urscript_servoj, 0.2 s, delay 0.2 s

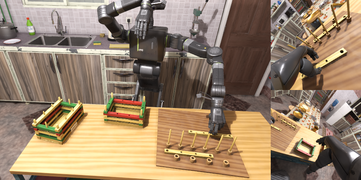R joints 128 8 -71 88 -90 109 -100, 367 49 502, 0 0 -100, 100 0 0, 96, tips 15 -12 123, 21 106 124, 4 106 125, -13 107 122, -28 104 102. L joints 88 58 -111 60 93 -33 13, 594 509 58, 0 0 -100, -99 -12 0, 34, tips 15 -22 124, 24 -71 125, 6 -71 125, -10 -40 66, -21 -39 59. Torso joints 351. Base. Camera 1446 273 806, -82 -21 -54, -26 97 2
servoj([2.2359, 0.1338, -1.2345, 1.5335, -1.5698, 1.9050, -1.7380]) # right
rq_move(0) # right
set_thumb([0.015, -0.012, 0.123]) # right
set_index([0.021, 0.106, 0.124]) # right
set_middle([0.004, 0.106, 0.125]) # right
set_ring([-0.013, 0.107, 0.122]) # right
set_little([-0.028, 0.104, 0.102]) # right
servoj([1.5396, 1.0071, -1.9442, 1.0424, 1.6228, -0.5720, 0.2194]) # left
rq_move(165) # left
set_thumb([0.015, -0.022, 0.124]) # left
set_index([0.024, -0.071, 0.125]) # left
set_middle([0.006, -0.071, 0.125]) # left
set_ring([-0.010, -0.040, 0.066]) # left
set_little([-0.021, -0.039, 0.059]) # left
set_torso([0.351])
set_base([0.000, 0.000, 0.0000])

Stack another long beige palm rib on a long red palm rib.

servoj([2.2359, 0.1330, -1.2348, 1.5323, -1.5700, 1.9048, -1.7385]) # right
servoj([1.5106, 0.9956, -1.9389, 1.0258, 1.6287, -0.5522, 0.2158]) # left
set_thumb([0.015, -0.023, 0.124]) # left
set_index([0.024, -0.070, 0.125]) # left
set_middle([0.006, -0.072, 0.125]) # left
set_base([0.000, 0.000, -0.0001])
